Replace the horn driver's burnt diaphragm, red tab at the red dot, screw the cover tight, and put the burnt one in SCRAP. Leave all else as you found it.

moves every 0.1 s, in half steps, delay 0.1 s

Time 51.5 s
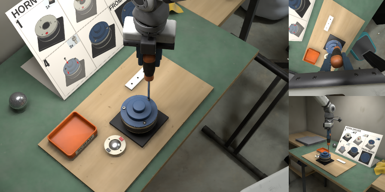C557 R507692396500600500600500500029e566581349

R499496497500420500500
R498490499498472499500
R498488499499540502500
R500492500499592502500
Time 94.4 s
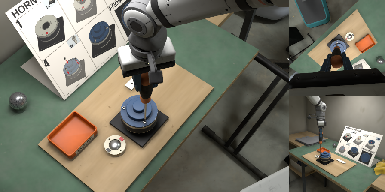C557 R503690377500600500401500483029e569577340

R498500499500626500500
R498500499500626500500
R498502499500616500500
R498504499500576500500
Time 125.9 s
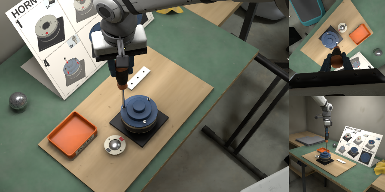C557 R489692388501600501402501479029e557585348

R499506502500372500500
R499506502500372500500
R500506500500372500500
R500506500500372500500
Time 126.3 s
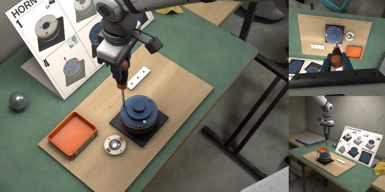C557 R490692388500600501463501407029e557585348

R498506499500372500500
R498506499500372500500
R498506499500372500500
R498506499500372500500
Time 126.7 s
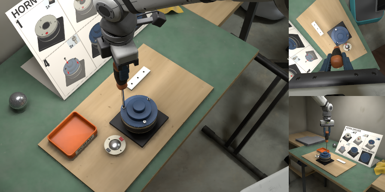C557 R490692388500600501547501412029e557585348

R498506499500372500500
R500506500500372500500
R500506500500372500500
R500506500500372500500
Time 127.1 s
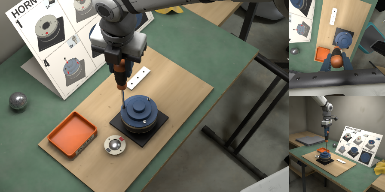C557 R490692389499600501598501479029e557586348

R500506500500372500500
R499504497500380500500
R499498497500420500500
R498492499500472500500
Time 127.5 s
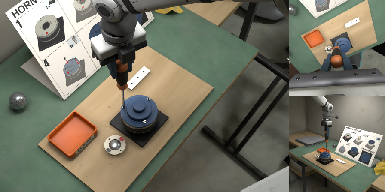C557 R490692390499600500586501551029e557585348

R500490500499540502500
R500492500499594502500
R502496501500620500500
R499498502498624499500
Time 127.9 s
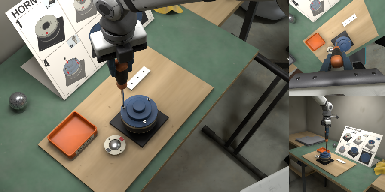C557 R490691389499600500596501526029e558585348

R500500500500626500500
R502500501500626500500
R502500501500626500500
R502498501500626500500
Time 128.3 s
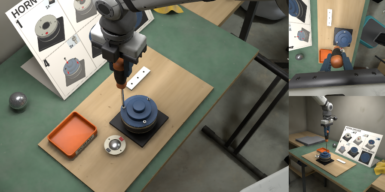C557 R490691389499600501583501444029e558585348

R502498501500626500500
R501498498500626500500
R501500498500626500500
R500500500500624500500
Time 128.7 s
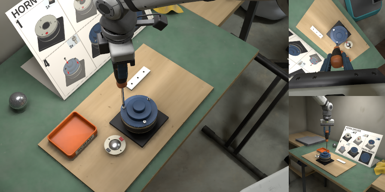C557 R490690388500600501510501400029e558585348

R502500501500624500500
R501498498500626500500
R501498498499626502500
R501498498499626502500
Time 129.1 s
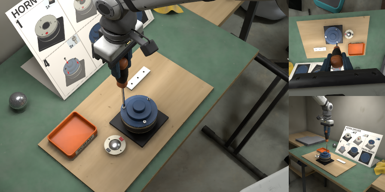C557 R489690388501600501431501428029e558585348

R501500498500626500500
R501500498500626500500
R499500497500626500500
R501500498500626500500
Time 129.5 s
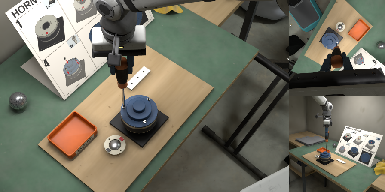C557 R489691388501600500400501507029e558585348

R498502499500626500500
R497502501500618500500
R497504501500578500500
R500504500
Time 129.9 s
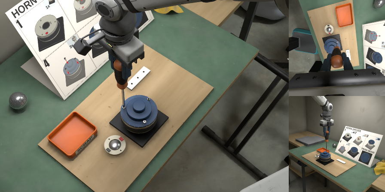C557 R488691389501600499437501578029e558585348

R503508499
R503508499
R503506499
hold
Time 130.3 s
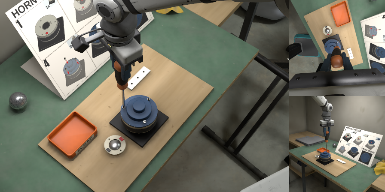C557 R489692389500600500442500582029e557585348

hold
R500506500498452499500
R500506500498404499500
R500506500500376500500
R501506498500374500500
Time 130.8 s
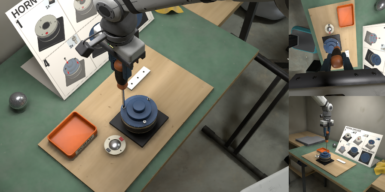C557 R489692389500600499421501561029e557585348

R500506500500372500500
R500506500498372499500
R500506500498372499500
R500506500500372500500
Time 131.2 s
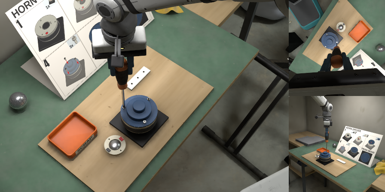C557 R489692388501600500402501479029e557585348

R500506500500372500500
R499506502500372500500
R499506502500372500500
R499506502500374500500
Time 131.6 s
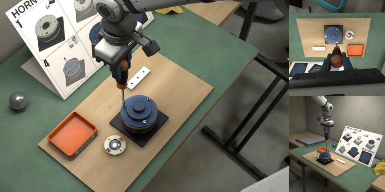C557 R489692388500600501444501417029e557585348

R500506500500374500500
R500506500500372500500
R500506500500372500500
R498506499500372500500
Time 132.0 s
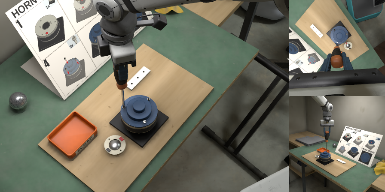C557 R490692388500600501537501407029e557585348

R498506499500372500500
R498506499500372500500
R498506499500372500500
R498506499500372500500
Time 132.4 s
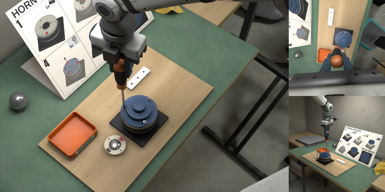C557 R490692389500600500595501468029e557586348

R498506499499372502500
R498504499499380502500
R498496499499420502500
R498490499500472500500
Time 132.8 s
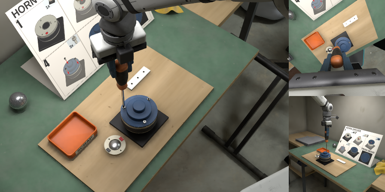C557 R490692390500600500586500551029e557586348

R498488499499540502500
R500494500499592502500
R502498501500620500500
R502500501500626500500
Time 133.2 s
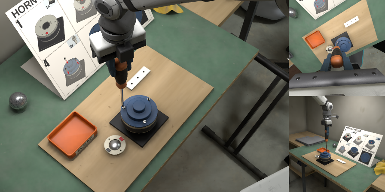C557 R490690390499600500593501537029e558585348

R502498501500626500500
R504498500500626500500
R502498501500626500500
R500500500500626500500
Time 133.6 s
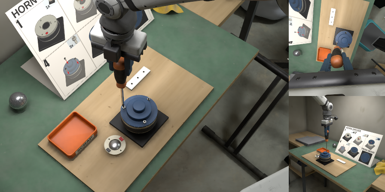C557 R490690389499600500588501453029e558585348

R500500500498624499500
R500500500498624499500
R500500500500626500500
R501500498500626500500
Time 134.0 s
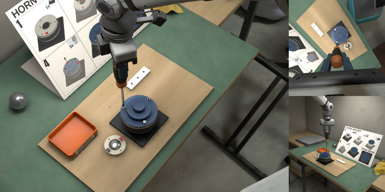C557 R490690388500600500521500402029e558585348

R503500499500626500500
R503498499500626500500
R500498500500626500500
R499498497500626500500
